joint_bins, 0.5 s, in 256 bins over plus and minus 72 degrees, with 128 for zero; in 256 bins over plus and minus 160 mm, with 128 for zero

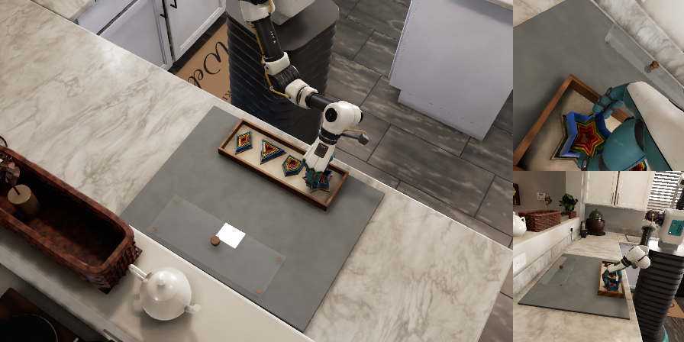R joints 24 2 88 -35 -99 66, 489 -348 63, 0 -1 -100, 23 -97 1, 60, tips 15 8 124, 24 83 126, 6 83 125, -10 42 57, -22 41 52. Torso joints 454. Base. Camera 1040 -1169 1642, -38 37 -85, 69 72 1

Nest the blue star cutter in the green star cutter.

126 128 126 129 132 131 119 128 128 128 128 128 128 128 128 128 128 128 128 128 128 128 128 128 128 128
